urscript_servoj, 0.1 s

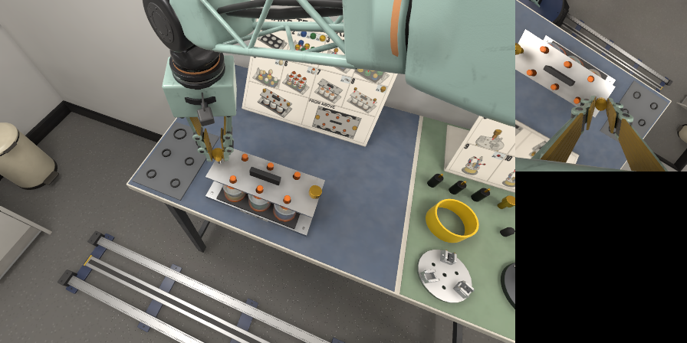R joints 20 51 60 0 68 -135, 958 -346 133, 0 0 -100, 91 42 0, 28. Torso joints 59. Base. Camera 713 -27 680, 20 -47 -86, -92 -39 0
servoj([0.3562, 0.8973, 1.0502, -0.0016, 1.1919, -2.3615])
rq_move(214)
set_torso([0.059])
set_base([0.000, 0.000, 0.0000])

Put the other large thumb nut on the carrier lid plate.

servoj([0.3593, 0.9009, 1.0469, 0.0054, 1.1975, -2.3758])
rq_move(254)
